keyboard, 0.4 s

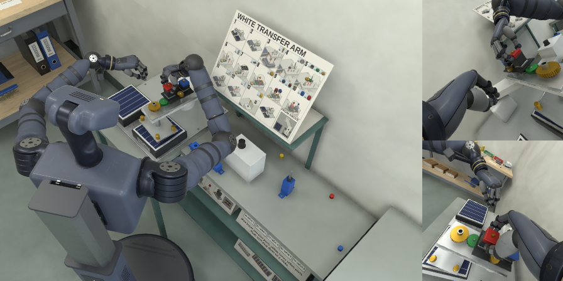R -193 1087 1154, -21 98 -5, -58 -9 81, 30, tips 15 23 124, 24 69 125, 6 68 125, -10 43 56, -22 42 50. L -313 1114 1248, 51 85 9, -84 52 -13, 0, tips 11 -40 124, 23 -48 125, 6 -51 125, -10 -41 61, -22 -40 55. Base. Camera 2101, -1 78 62, 100 2 0

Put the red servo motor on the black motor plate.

R> f2 x15
